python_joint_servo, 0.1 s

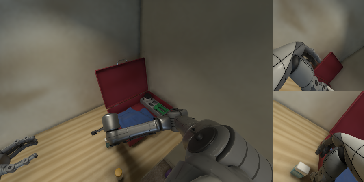R joints 30 46 -57 119 12 -88 85, 576 -218 960, 0 0 -100, 95 -30 0, 51, tips 13 17 134, 25 85 136, 7 85 135, -11 85 131. L joints 36 66 -60 126 104 13 48, 555 91 1169, -7 -100 0, -100 7 -3, 59, tips 12 -13 134, 25 -88 136, 7 -88 135, -11 -89 132. Torso joints 884. Base. Head -41 36. Camera 122 -57 1599, 61 -54 -58, -66 -75 0
right.servo_j([0.515, 0.795, -0.993, 2.069, 0.206, -1.538, 1.484])
right.gripper.move(0.051)
right.move_thumb(0.013, 0.017, 0.134)
right.move_index(0.025, 0.085, 0.136)
right.move_middle(0.007, 0.085, 0.135)
right.move_ring(-0.011, 0.085, 0.131)
left.servo_j([0.630, 1.154, -1.042, 2.200, 1.808, 0.222, 0.834])
left.gripper.move(0.059)
left.move_thumb(0.012, -0.013, 0.134)
left.move_index(0.025, -0.088, 0.136)
left.move_middle(0.007, -0.088, 0.135)
left.move_ring(-0.011, -0.089, 0.132)
torso.move(0.884)
base.move(0.000, 0.000, 0.000)
head.move(-0.721, 0.620)

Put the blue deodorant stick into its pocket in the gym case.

right.servo_j([0.502, 0.773, -1.015, 2.023, 0.176, -1.493, 1.487])
right.gripper.move(0.052)
right.move_middle(0.007, 0.084, 0.135)
right.move_ring(-0.012, 0.085, 0.131)
left.servo_j([0.629, 1.154, -1.041, 2.200, 1.807, 0.222, 0.835])
left.move_thumb(0.013, -0.013, 0.134)
head.move(-0.719, 0.620)
